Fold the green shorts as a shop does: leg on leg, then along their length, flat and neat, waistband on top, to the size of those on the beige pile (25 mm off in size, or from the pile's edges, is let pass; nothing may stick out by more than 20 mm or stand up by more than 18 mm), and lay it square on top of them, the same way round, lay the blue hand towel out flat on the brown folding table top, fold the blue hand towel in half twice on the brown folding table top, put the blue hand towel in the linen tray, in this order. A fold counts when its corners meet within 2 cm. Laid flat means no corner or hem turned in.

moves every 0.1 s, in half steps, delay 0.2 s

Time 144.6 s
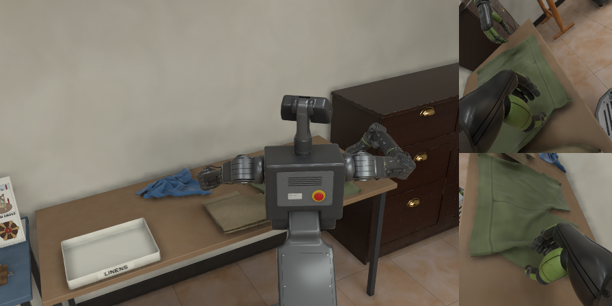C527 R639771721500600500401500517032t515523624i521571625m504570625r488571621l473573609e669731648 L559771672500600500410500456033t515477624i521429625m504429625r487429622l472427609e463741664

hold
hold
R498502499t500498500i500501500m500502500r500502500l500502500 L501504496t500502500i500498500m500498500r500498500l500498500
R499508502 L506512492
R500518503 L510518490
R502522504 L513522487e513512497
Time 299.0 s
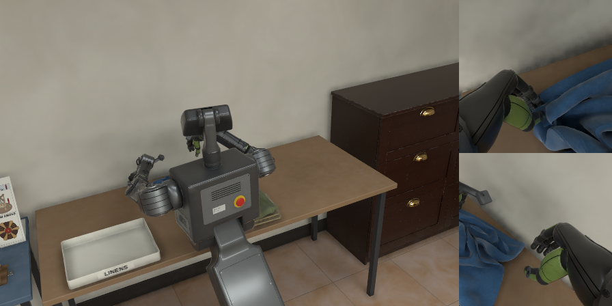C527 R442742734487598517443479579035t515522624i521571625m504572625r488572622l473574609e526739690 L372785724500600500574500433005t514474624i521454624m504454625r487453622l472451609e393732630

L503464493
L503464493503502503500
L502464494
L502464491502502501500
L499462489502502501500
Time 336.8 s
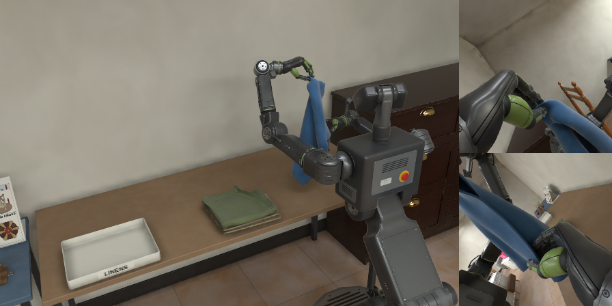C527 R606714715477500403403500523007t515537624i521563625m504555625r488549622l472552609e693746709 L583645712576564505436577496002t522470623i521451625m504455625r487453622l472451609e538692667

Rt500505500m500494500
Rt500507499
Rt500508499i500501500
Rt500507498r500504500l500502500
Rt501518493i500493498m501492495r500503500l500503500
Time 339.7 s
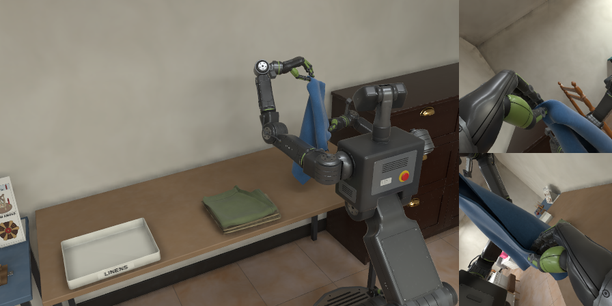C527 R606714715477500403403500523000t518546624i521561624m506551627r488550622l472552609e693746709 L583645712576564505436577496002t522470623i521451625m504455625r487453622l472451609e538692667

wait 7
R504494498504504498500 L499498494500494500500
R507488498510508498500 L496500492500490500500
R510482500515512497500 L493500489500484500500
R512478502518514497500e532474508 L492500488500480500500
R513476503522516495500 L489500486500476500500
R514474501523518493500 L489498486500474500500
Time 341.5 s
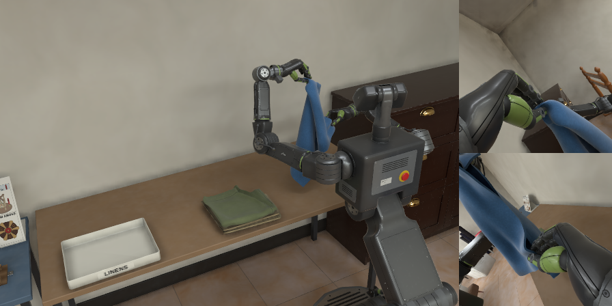C527 R610707717457528414410497543000t518546624i521561624m506551627r488550622l472552609e706736711 L579646709571565528440576476002t521470623i521451625m504454625r487453622l472451609e528701660

R519472505522518495500 L489498488500474500500
R519472505523518493500 L490498490500474500500
R521470506525518495500 L490500490500474500500
R520468504524518496500 L490500487500474500500
R519466502525518495500 L490498487500474500500
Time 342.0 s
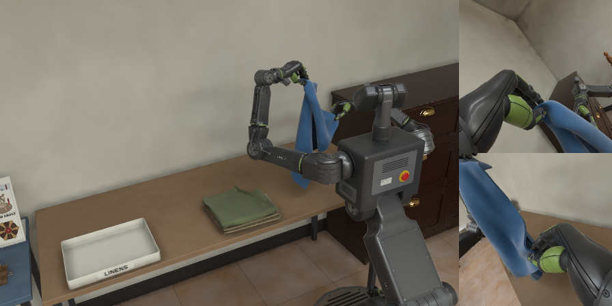C527 R615701719446549431418490557000t518546623i521562624m506551627r488550622l472552609e715728711 L575647707562565544448576462003t520469623i521450625m504454625r487453622l472451609e521703652

R517464504523518493500 L490498487500474500500
R517466504522518495500 L492498488500474500500
R516464503524518496500 L490500490500474500500
R519460502525518495500 L490500490500474500500e483488471
R516458503523518493500 L489498488500474500500
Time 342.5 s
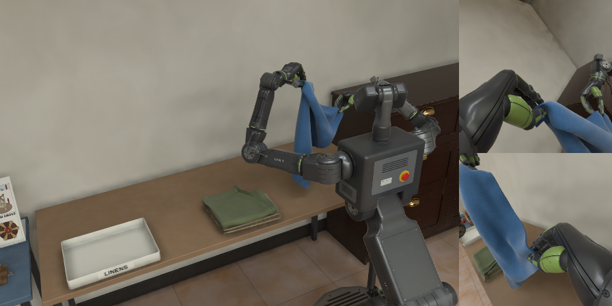C527 R620693722439564454428480567000t518546623i521562624m506551627r488550622l472552609e721719710 L572647705549565558459576450003t519469623i522450625m504453626r487453622l472451609e515703645

R513456503523518493500 L487498487499474502500
R510458500523518493500 L489500488499474502500
R508458496525518495500 L490500490500474500500
R507456495525518495500 L490500490500474500500
R505458497524516496500 L492498488500476500500
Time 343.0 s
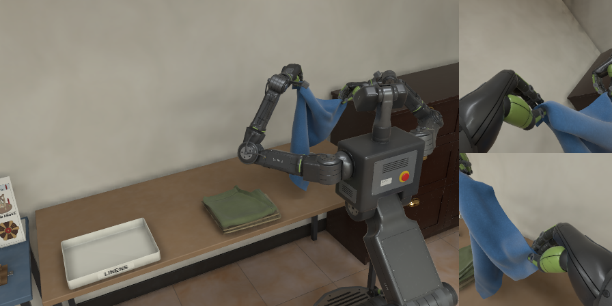C527 R623683724437576481439468572000t518547623i521562624m506551627r488550622l472552609e723709711 L569647703533566568472575441003t519469623i522450625m504453626r487453622l472451609e511699638

R503458497524518496500 L493498489500474500500
R500458497523518493500 L492500491500474500500
R498456496523518493500 L492500491499474502500
R498458496525518495500 L492500488499474502500
R498460496525518495500 L493500489500474500500
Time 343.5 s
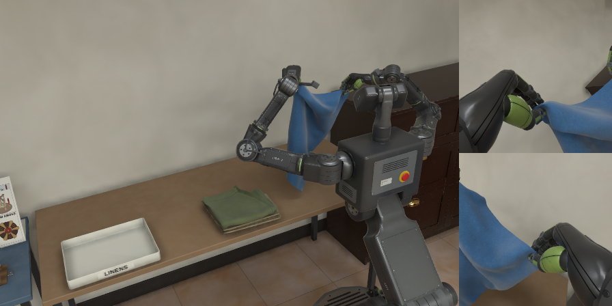C527 R625671725440580509449454573000t518547623i521562624m506551627r488550622l472552609e719699714 L565648701516566574488575435003t518469623i522450625m504452626r487453622l472451609e510694635

R498462496525518495500 L493500489500474500500
R495464493523518493500 L493500489500474500500
R495462493522518495500 L492500491499474502500
R492464494524518496500 L491500492499474502500
R489466494525518495500 L491500492500474500500
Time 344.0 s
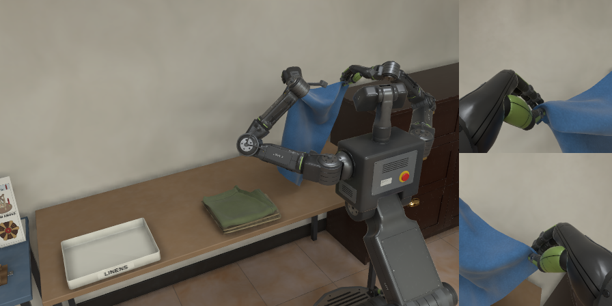C527 R624661725449578537458440569000t518547623i521562624m506551627r488550622l472552609e713688715 L562649699497566575504575434003t517469623i522450625m504452626r487453622l472451609e511688635

R489468494522516495500 L492498491500476500500
R491472492519514495500 L493498492499478502500
R492476494517512495500 L498498493499482502500e506476499
R494482495513508497500 L499500494500488500500
R497490495
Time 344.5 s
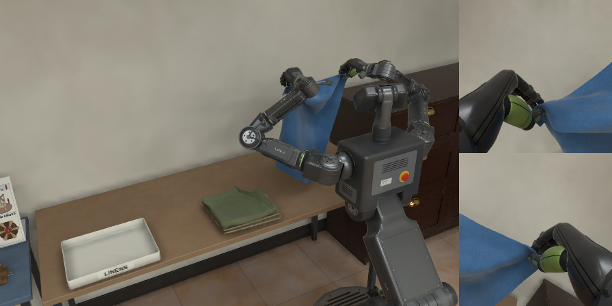C527 R622652725460570559465429561000t518547623i521562624m506551627r488550622l472552609e705678716 L559649697480567572519575436003t517469623i522451625m504452626r487453622l472451609e513681637

R500496497503502500500 L501498496500498500500
R501498498 L501498498
hold
hold
hold
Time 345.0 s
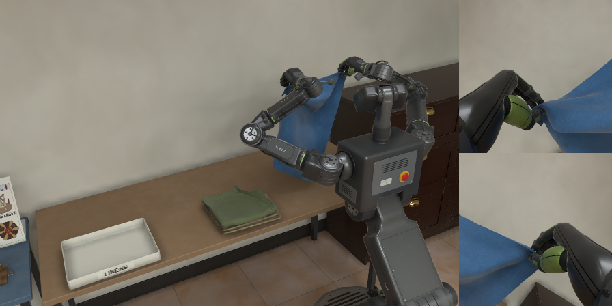C527 R621650725464567565467426558000t518547623i521562624m506551627r488550622l472552609e702676715 L558649696475567570522575437003t516469623i522451625m504452626r487453622l472451609e514679636

L503498497
hold
L503498497
L503498497
hold
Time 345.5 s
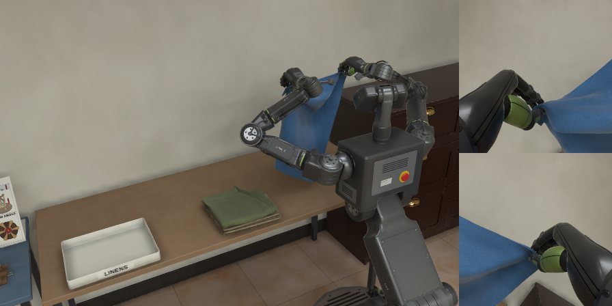C527 R621650725464567565467426558000t518547623i521562624m506551627r488550622l472552609e702675715 L559649697475567570522574437003t516469623i522451625m504452626r487453622l472451609e514679636

hold
hold
hold
hold
R503498497
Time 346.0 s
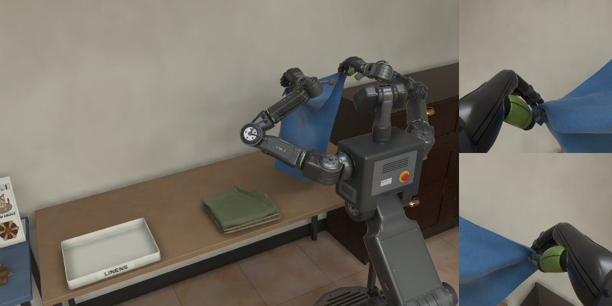C527 R621650725464567565467426558000t518547623i521562624m506551627r488550622l472552609e702676715 L559649696475567570522574437003t516469623i522451625m504452626r487453622l472451609e514679636

hold
hold
R501498498
hold
hold
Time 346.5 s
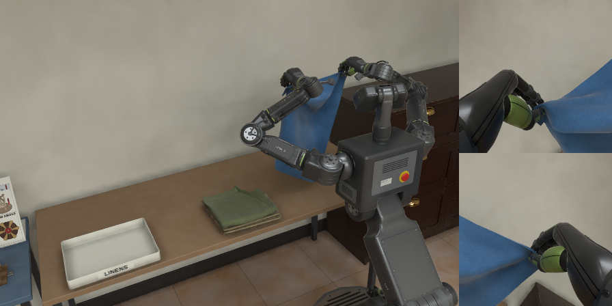C527 R621650725464567565467426558000t518547623i521562624m506551627r488550622l472552609e702676715 L559649696475567570522574437003t516469623i522451625m504452626r487453622l472451609e514679636

hold
hold
hold
hold
hold
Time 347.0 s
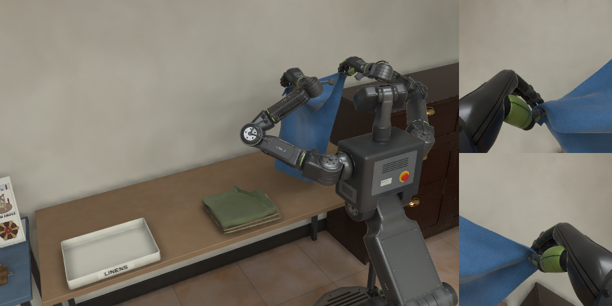C527 R621650725464567565467426558000t518547623i521562624m506551627r488550622l472552609e702676715 L559649697475567570522574437003t516469623i522451625m504452626r487453622l472451609e514679636

hold
hold
hold
hold
hold
